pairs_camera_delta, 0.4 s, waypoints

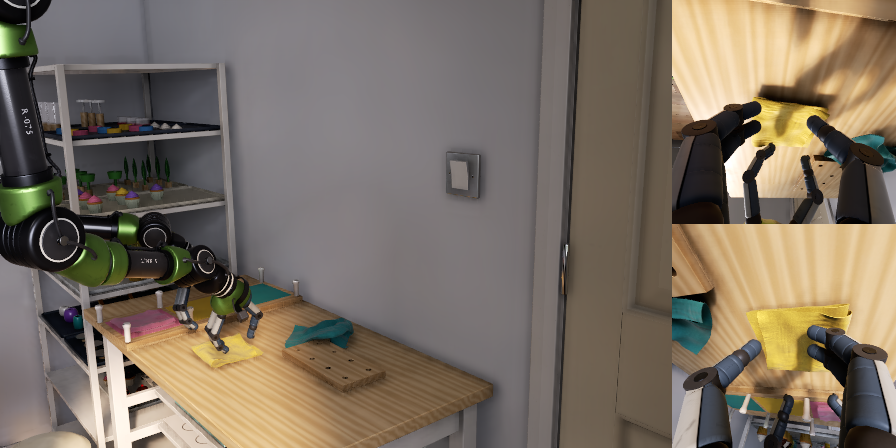R -221 254 1478, 3 86 52, -84 30 -45, 50, tips 0 -34 145, 12 33 146, -12 33 146. L -306 221 1546, 21 98 6, 76 -21 62, 50, tips 0 34 146, 12 -33 147, -12 -33 146. Base. Camera 1383, -3 -98 -21

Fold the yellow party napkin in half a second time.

R: position x=+1 y=+14 z=+2 rotation rx=+0.1 ry=+0.1 rz=-0.1 thumb thumb_x=+0 thumb_y=+0 thumb_z=+1 index index_x=+0 index_y=+0 index_z=+0 middle middle_x=+0 middle_y=+0 middle_z=+0 | L: position x=-29 y=-4 z=-3 rotation rx=+1.5 ry=-0.3 rz=-0.4 grip=+1 thumb thumb_x=+0 thumb_y=-1 thumb_z=+0 index index_x=+0 index_y=+0 index_z=+0 middle middle_x=+0 middle_y=+0 middle_z=+0
